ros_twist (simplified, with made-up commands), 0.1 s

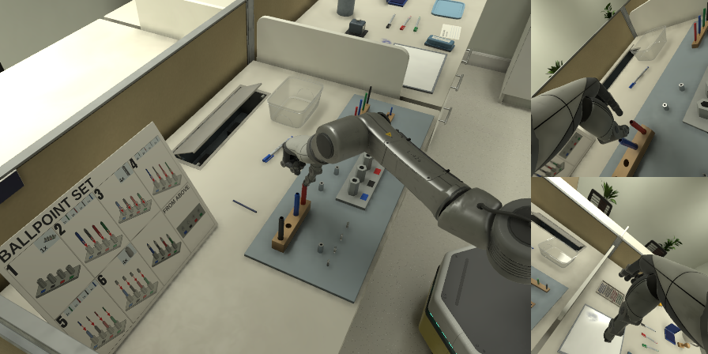R 604 -318 417, 0 0 -100, 100 0 0, 104, tips 9 -10 133, 25 112 135, 7 113 135, -11 113 131. L 669 399 138, 6 -4 -100, -86 50 -7, 10, tips 15 -32 134, 17 -70 135, 7 -47 80, -11 -44 72. Base. Camera 394 1125 865, 33 -65 -69, -89 -46 1

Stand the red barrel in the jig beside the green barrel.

right_twist: {linear: {x: 0.000, y: 0.000, z: 0.000}, angular: {x: 0.00, y: 0.00, z: 0.00}}
right_gripper: {position: 0.104}
right_thumb: {thumb_x: 0.000, thumb_y: 0.000, thumb_z: 0.000}
right_index: {index_x: 0.000, index_y: 0.000, index_z: 0.000}
right_middle: {middle_x: 0.000, middle_y: 0.000, middle_z: 0.000}
right_ring: {ring_x: 0.000, ring_y: 0.000, ring_z: 0.000}
left_twist: {linear: {x: -0.012, y: -0.019, z: -0.046}, angular: {x: 0.00, y: 0.00, z: 0.00}}
left_gripper: {position: 0.010}
left_thumb: {thumb_x: 0.000, thumb_y: 0.000, thumb_z: 0.000}
left_index: {index_x: 0.000, index_y: 0.000, index_z: 0.000}
left_middle: {middle_x: 0.000, middle_y: 0.000, middle_z: 0.000}
left_ring: {ring_x: 0.000, ring_y: 0.000, ring_z: 0.000}
cmd_vel: {linear: {x: 0.000, y: 0.000}, angular: {z: 0.00}}
